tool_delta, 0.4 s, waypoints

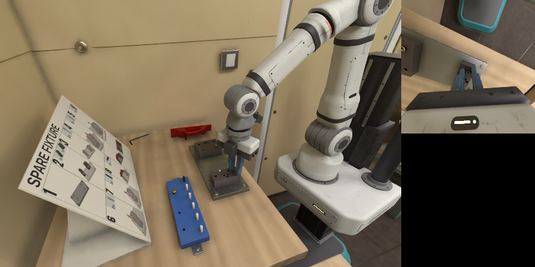R 98 413 455, 0 100 0, 73 0 -68, 16. Camera 473, -1 53 85, 100 2 0

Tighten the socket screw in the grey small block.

R500500500500501393500
